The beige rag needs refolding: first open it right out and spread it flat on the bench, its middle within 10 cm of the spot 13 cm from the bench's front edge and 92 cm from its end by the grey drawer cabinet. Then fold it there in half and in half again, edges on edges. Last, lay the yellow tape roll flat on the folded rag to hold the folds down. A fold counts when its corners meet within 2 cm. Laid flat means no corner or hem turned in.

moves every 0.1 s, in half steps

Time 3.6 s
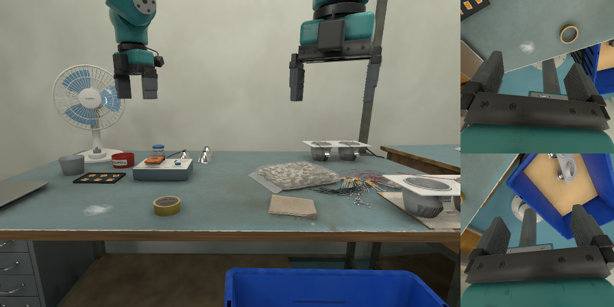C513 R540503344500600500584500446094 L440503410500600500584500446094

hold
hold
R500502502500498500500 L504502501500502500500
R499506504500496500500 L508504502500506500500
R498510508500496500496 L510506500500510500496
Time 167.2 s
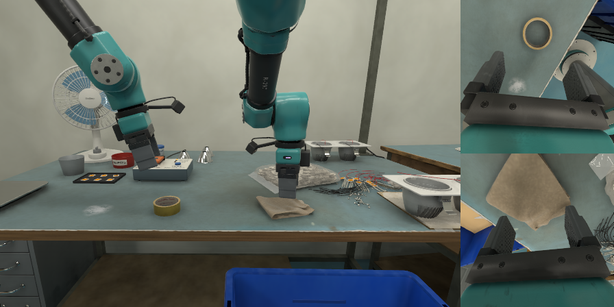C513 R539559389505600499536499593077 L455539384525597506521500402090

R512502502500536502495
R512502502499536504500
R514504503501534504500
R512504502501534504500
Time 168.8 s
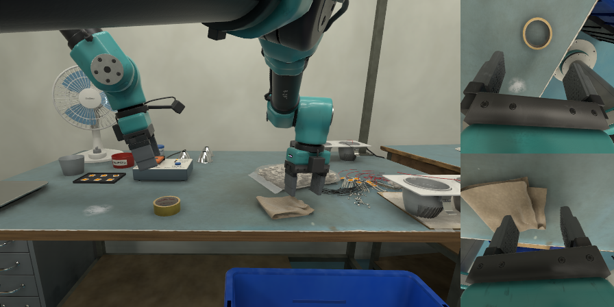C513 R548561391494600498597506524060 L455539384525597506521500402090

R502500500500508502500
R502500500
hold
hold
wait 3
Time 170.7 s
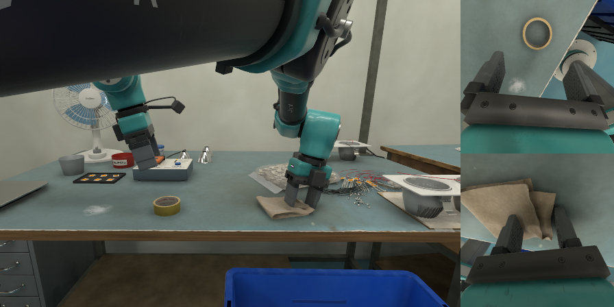C513 R545568389480598496596520521051 L455539384525597506521500402090

R490500498
R490496498
R492494498
R494492499
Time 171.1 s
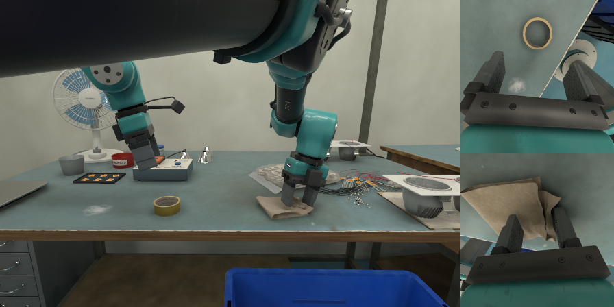C513 R543568389480598496596520521050 L455539384525597506521500402090

R492492498
R492492498
R492494498
R492496498
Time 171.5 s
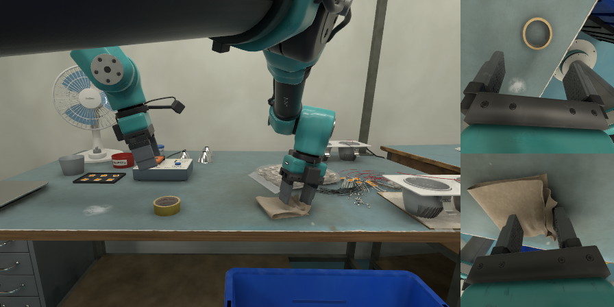C513 R542566388480598496596520521050 L455539384525597506521500402090

hold
hold
hold
R504502501500500498492
R506504501501500496483
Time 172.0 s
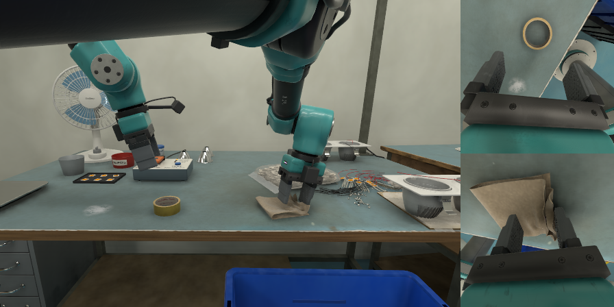C513 R541566388480598496596520521050 L455539384525597506521500402090

R508506500501500494500
R508506502502500492485
R510506502502500492500
R508504502502500490492
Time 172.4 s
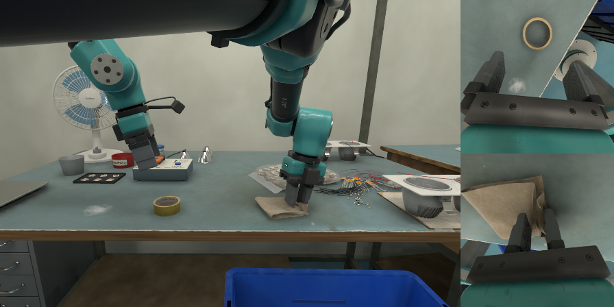C513 R543567389486599497597515521024 L455539384525597506521500402090

R508504502502500490500
R507502504502500492493
R508504502502500492500
R506502501501500494497
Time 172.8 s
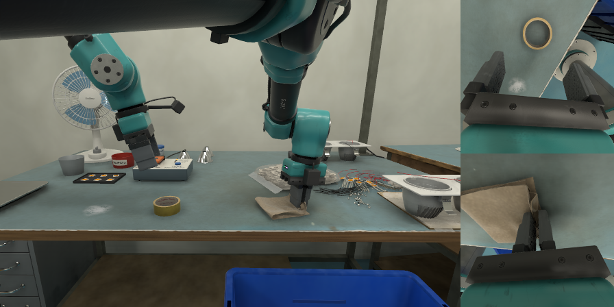C513 R545568389492600498597508521009 L455539384525597506521500402090

R508502502
R508502502
R504500501
R502498500
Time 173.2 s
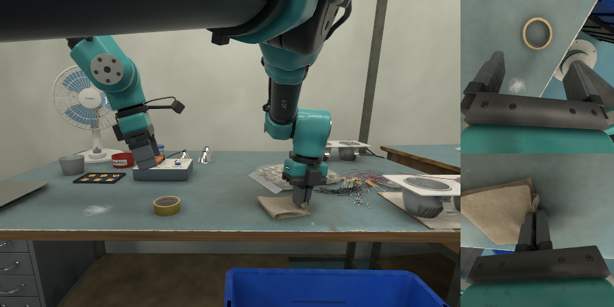C513 R546568389493600498597507521004 L455539384525597506521500402090

R500498500500500500496
R500500500
hold
hold
R500496500
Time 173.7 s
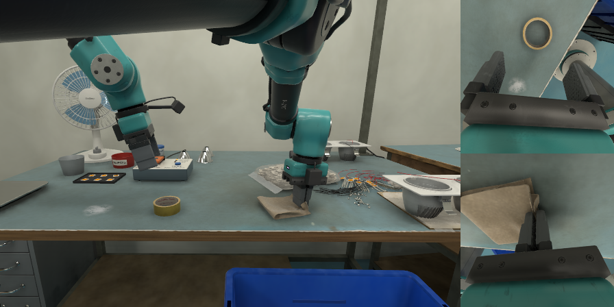C513 R546568389493600498597507521003 L455539384525597506521500402090

R498492500500500498500
R494486499
R492480498500500498500
R492476498501500496500
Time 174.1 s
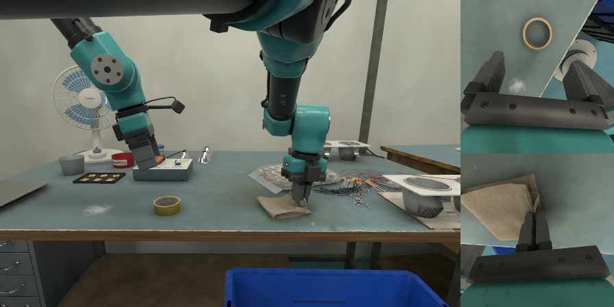C513 R545566389494600499597506521003 L455539384525597506521500402090

R490478498501500496500
R488476498501500496500
R486480497501500496500
R486478497501500494500
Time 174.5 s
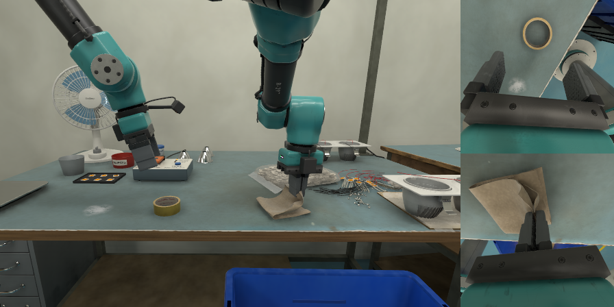C513 R543560389497600499598503521003 L455539384525597506521500402090

R488480498
R488486498500500498500
R492492498500500498500
hold
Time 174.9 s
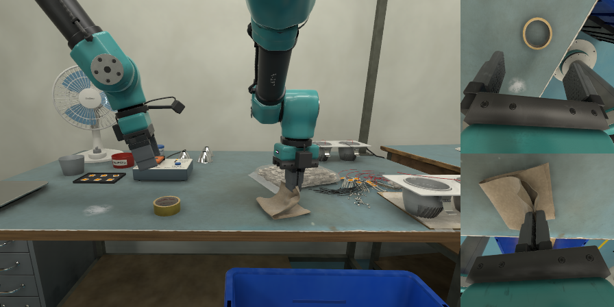C513 R540557388500600500598500521003 L455539384525597506521500402090

hold
hold
R500498500
R498496500
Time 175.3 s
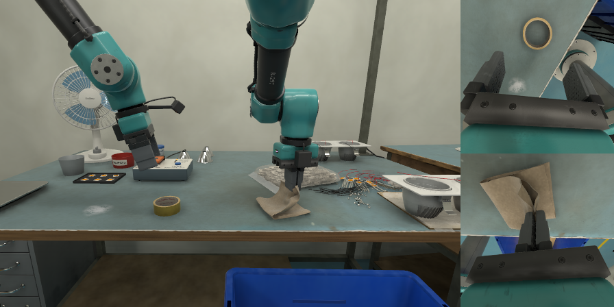C513 R540557388500600500598500521003 L455539384525597506521500402090

R494492499
R492488498
R488484498
R483482495
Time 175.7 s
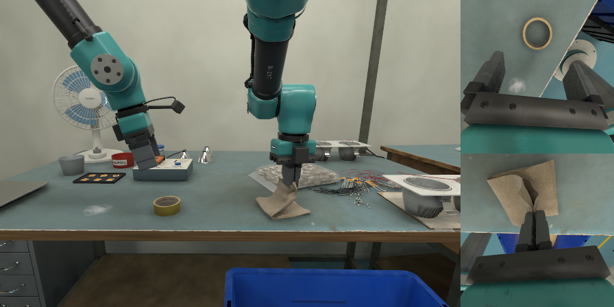C513 R538554387500600500598500521003 L455539384525597506521500402090

R479480494
R475480495
R471480494
R467480493
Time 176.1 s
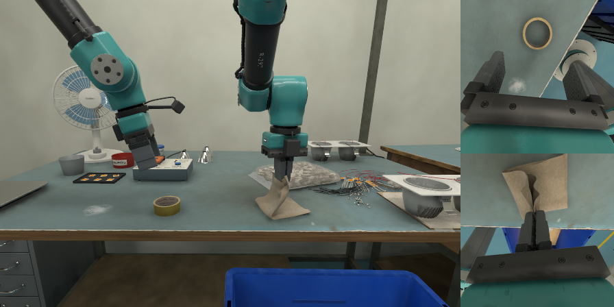C513 R533550386500600500598500521003 L455539384525597506521500402090

R463484493
R461488492
R463492491
R461500492
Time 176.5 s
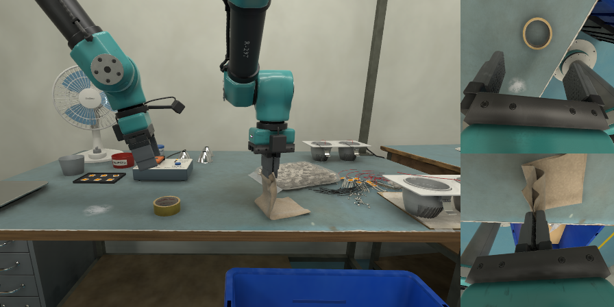C513 R524547384500600500598500521003 L455539384525597506521500402090

R459504492
R461506492
R463506493
R463510491
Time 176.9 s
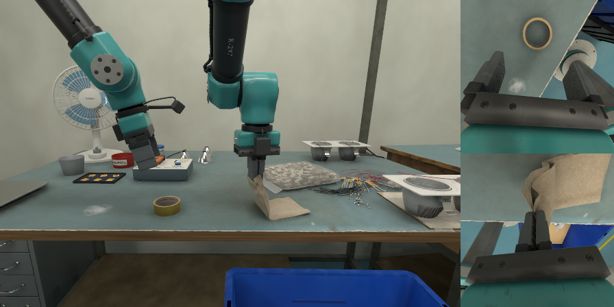C513 R515549383500600500598500522003 L455539384525597506521500402090

R463516491
R467520493
R467524493
R471528494
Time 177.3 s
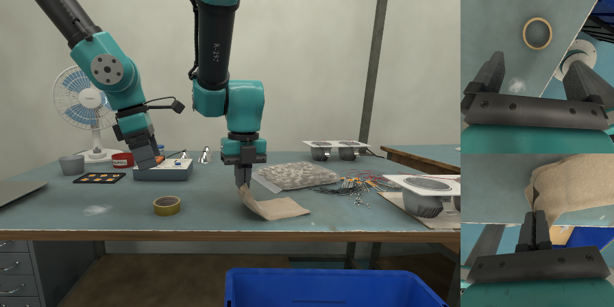C513 R508553381500600500598500522003 L455539384525597506521500402090

R475530495
R477530493
R478530496
R480530496
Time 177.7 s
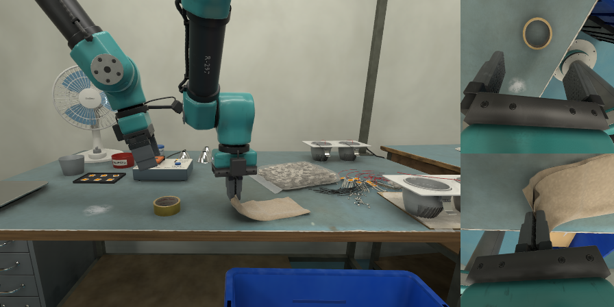C513 R503560380500600500598500522003 L455539384525597506521500402090

R484528497
R490522498
R494518499
R494516499
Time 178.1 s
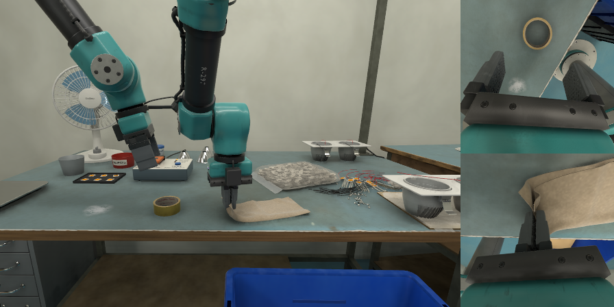C513 R501565379500600500598500521003 L455539384525597506521500402090

R496512499
hold
R500502500
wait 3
R498502500
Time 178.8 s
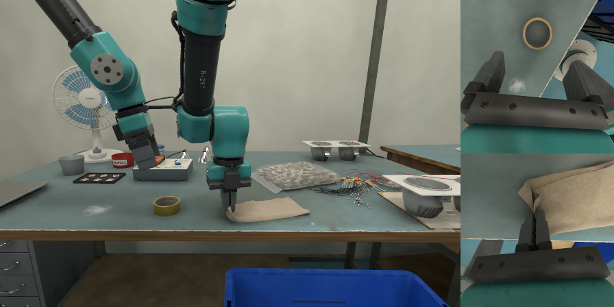C513 R500566379500600500598500521003 L455539384525597506521500402090

R496504499
R494504499
R494504499
R496506499
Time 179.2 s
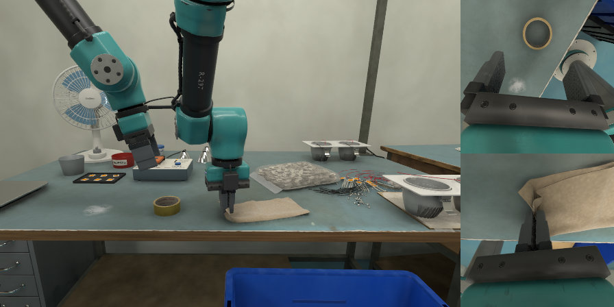C513 R499567379500600500598500521003 L455539384525597506521500402090

R496506499500500500514
R492504498500500500509
R490502498500500500516
R488500498
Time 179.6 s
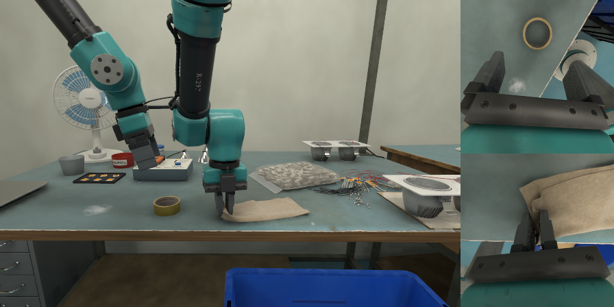C513 R497568379500600500598500522015 L455539384525597506521500402090

R487498495500500500521
R489496496
R490494498500500500511
R492490498
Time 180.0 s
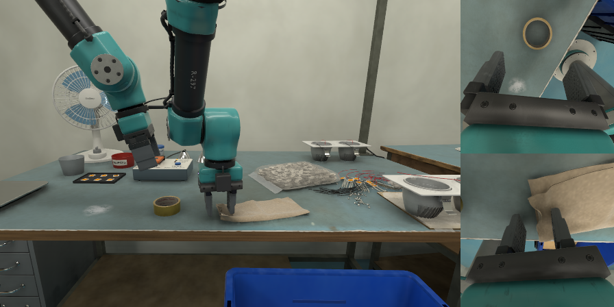C513 R495567378500600500598500522044 L455539384525597506521500402090

R494482499500500500506
R502476500
R507474504500500500506
R511476504
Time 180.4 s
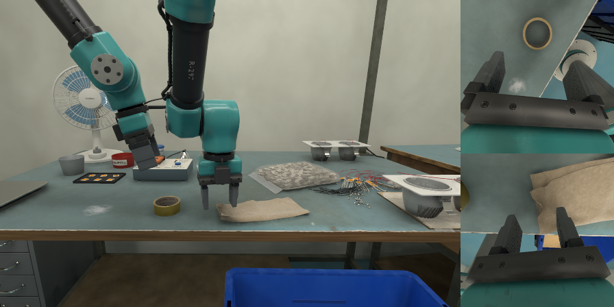C513 R495562378500600500598500521056 L455539384525597506521500402090

R512480502
R508490500
hold
hold
R502500500500502500500
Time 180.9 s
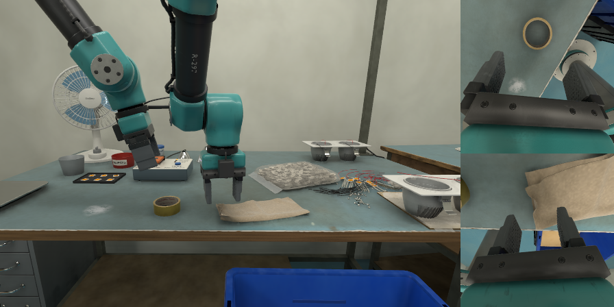C513 R497560378500600500598500521056 L455539384525597506521500402090

R504500501500506500497
R506500499502512502507
R509502498501516504495
R511502498501522504500
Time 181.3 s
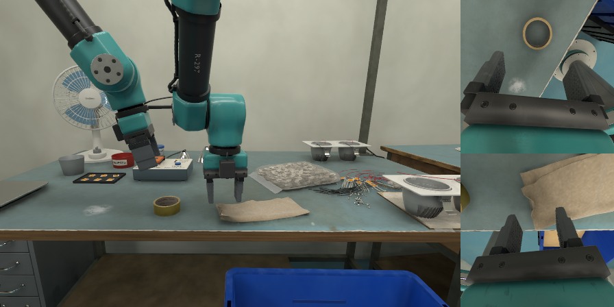C513 R498560378499600501599501515053 L455539384525597506521500402090

R513500498501528504494
R513500498501532506500
R513504498501534506494
R513504498501534506500
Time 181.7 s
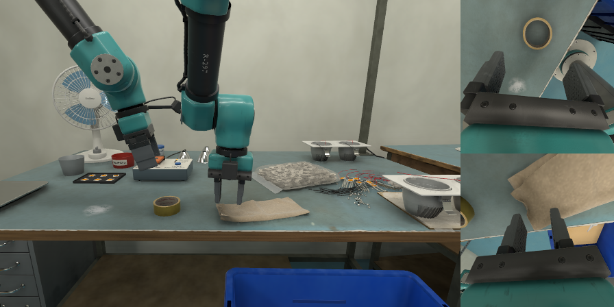C513 R501560378495600502599506491037 L455539384525597506521500402090

R513504496501536506495
R511504498503534507500
R508506500503534507495
R506506499501536506500
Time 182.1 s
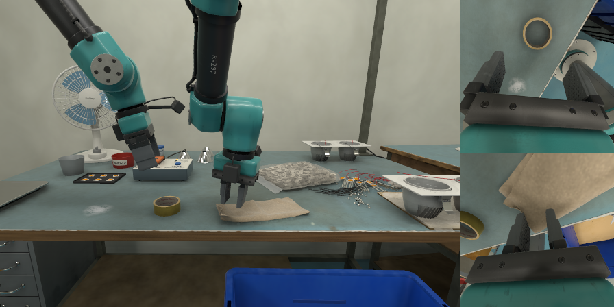C513 R503561377490599505593511465027 L455539384525597506521500402090

R506508499501536506500
R504508499503534507500
R504508499503532507493
R502510498501524504500
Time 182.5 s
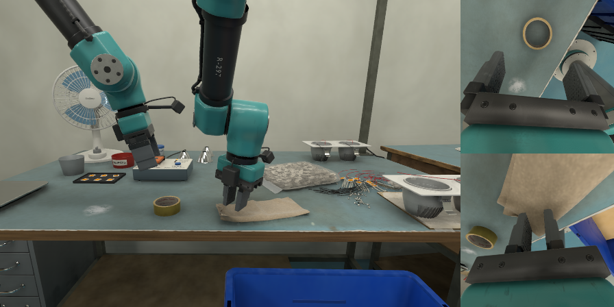C513 R504563377488599510580516442020 L455539384525597506521500402090

R500514500
R500518500500502500500
R500520500
R498520500
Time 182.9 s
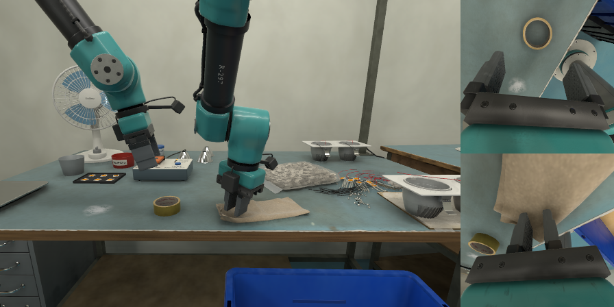C513 R504567377487599510577516438020 L455539384525597506521500402090

R498516500500500500500
R500510500
R500506500500500500508
R498504502498500498500
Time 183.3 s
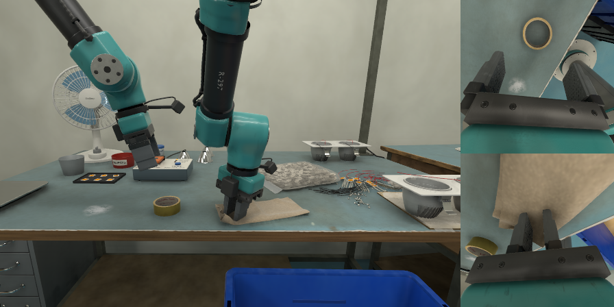C513 R504569377487599510577516438020 L455539384525597506521500402090

R495504505497500495514
R493504505495500495500
R493506505495500495507
R493504505497500495500
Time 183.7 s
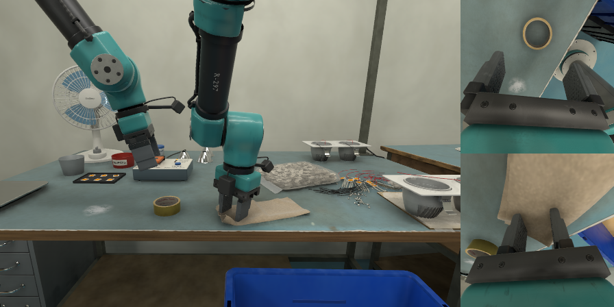C513 R503569378491599507577511437041 L455539384525597506521500402090

R493504505497500495508
R493506505495500495500
R495506505495500495507
R493504505497500495500
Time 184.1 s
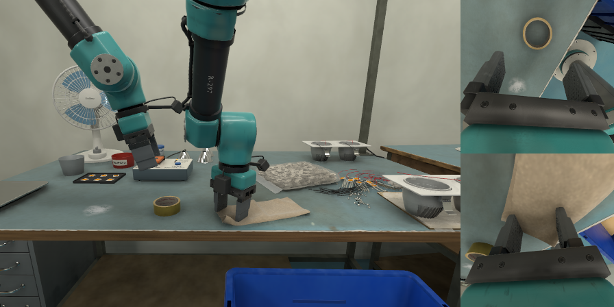C513 R502569379495600504577506437055 L455539384525597506521500402090

R493504505497500495507
R493504505496500497500
R493504505498500498507
R493504505498500498500
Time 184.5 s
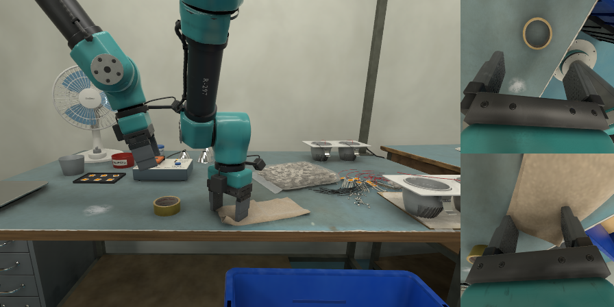C513 R500569380498600502577503437067 L455539384525597506521500402090

R493504505498500498504
R495504505
R497504504
R498504502500500500500
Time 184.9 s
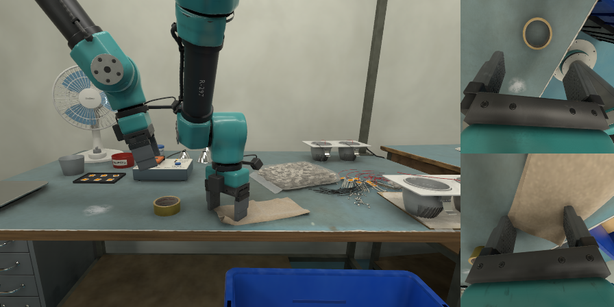C513 R499570381500600501578501437073 L455539384525597506521500402090

hold
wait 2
R498502500
R498498500
R500494500
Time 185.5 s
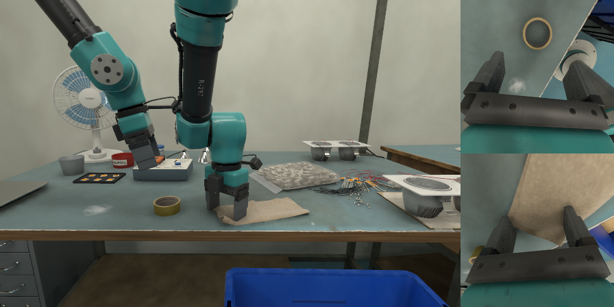C513 R499569381500600501578500437073 L455539384525597506521500402090

R500490500
R500486500
R500482500
R500480502
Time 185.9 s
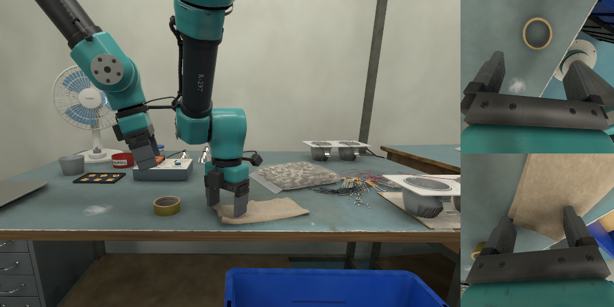C513 R499567381500600501578501437073 L455539384525597506521500402090

R500482502500498500491
R502488498500488502500
R503492496499476504488
R505496493501470504500
